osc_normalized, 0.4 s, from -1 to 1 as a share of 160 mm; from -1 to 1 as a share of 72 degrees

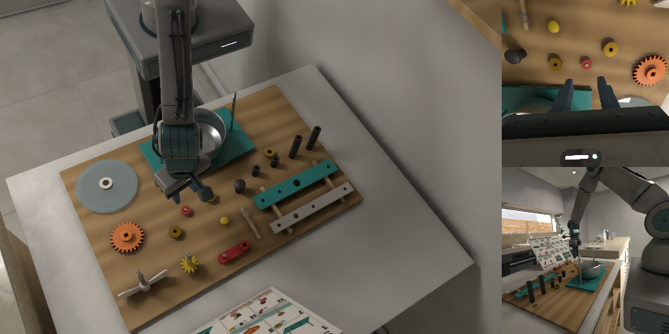R 551 -187 117, 0 1 -100, 19 -98 -1, 37. Base. Camera 927 -333 954, -38 33 -87, 50 86 11

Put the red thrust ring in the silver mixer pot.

[0.010, -0.012, -0.409, -0.002, 0.001, -0.094, 0.34, 0.000, 0.000, 0.000]
